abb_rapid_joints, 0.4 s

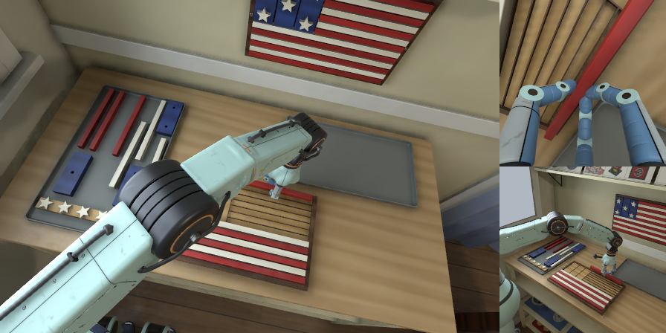R joints 39 65 49 4 68 -37, 513 -409 894, -6 8 -99, 100 -6 -7, 10, tips 0 -18 146, 6 8 142, -6 8 142. Torso joints 319. Base. Camera 160 -308 1647, 47 -3 -88, 14 -99 10
MoveAbsJ [38.7,65.1,49.3,4.3,68.1,-37.1], vmax, fine, tool0;
g_MoveTo 9.8;
Set_thumb [0.0,-18.0,146.0];
Set_index [6.0,8.4,142.2];
Set_middle [-6.1,8.5,142.0];
Set_torso [319.5];
Set_base [0.0,0.0,0.0];

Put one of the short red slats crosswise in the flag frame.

MoveAbsJ [39.1,66.5,47.4,4.1,68.3,-37.5], vmax, fine, tool0;
g_MoveTo 0.0;
Set_thumb [0.0,-2.8,138.3];
Set_index [-2.0,-2.5,135.3];
Set_middle [2.7,-1.7,134.9];
Set_base [0.1,0.1,0.0];
